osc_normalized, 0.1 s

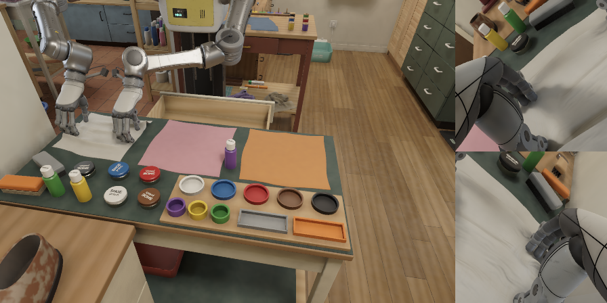R 760 -243 816, 1 -7 -100, 100 -1 2, 62, tips 11 6 133, 24 85 135, 7 84 135, -11 85 131. L 773 -56 816, 2 6 -100, -99 12 -2, 55, tips 12 -12 134, 24 -83 135, 7 -84 135, -12 -85 131. Base. Camera 1505 383 1376, -77 -12 -63, -15 99 0

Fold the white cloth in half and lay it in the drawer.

[0.000, 0.000, 0.000, 0.000, 0.000, 0.000, 0.30, 0.008, 0.075, -0.010, -0.005, -0.039, -0.003, 0.000, -0.018, -0.003, 0.000, -0.012, 0.000, 0.000, 0.000, 0.000, 0.000, 0.000, 0.000, 0.00, 0.004, -0.049, 0.001, -0.003, 0.031, 0.000, 0.004, 0.007, 0.000, 0.000, 0.019, 0.000, 0.000, 0.000, 0.000]
